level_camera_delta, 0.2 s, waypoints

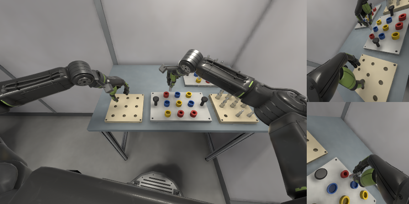R 99 421 472, 0 100 -1, -25 1 97, 4, tips 15 36 124, 24 54 126, 7 56 125, -10 43 56, -22 42 51. L -163 424 385, 1 100 0, -59 1 -81, 46, tips 15 -16 124, 23 -78 126, 7 -77 125, -10 -41 66, -21 -39 59. Base. Camera 550, 0 77 63, 100 0 0

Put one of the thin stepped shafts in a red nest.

R485521508501499501496t501509497i499495498m500496499r500500500l500500500 L500500500500500500501t500501500i500499500m500499500r500500500l500500500 B500500500
